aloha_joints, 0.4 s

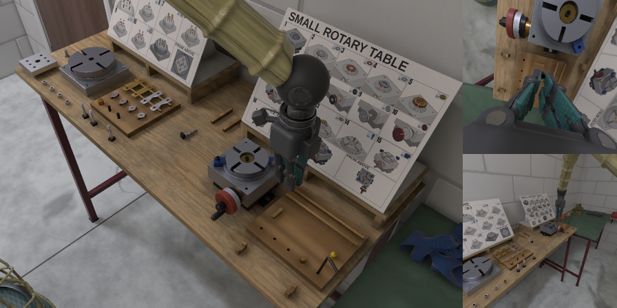R joints 131 9 -44 90 -145 52 -145, 683 -668 1014, 0 0 -100, 99 -12 0, 9. Torso joints 655. Base. Camera 181 -946 1650, 53 45 -71, 65 -76 0
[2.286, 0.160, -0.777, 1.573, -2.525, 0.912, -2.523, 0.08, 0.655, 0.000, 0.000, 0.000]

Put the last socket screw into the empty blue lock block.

[2.301, 0.157, -0.716, 1.566, -2.589, 0.894, -2.692, 0.00, 0.655, 0.000, 0.000, 0.000]
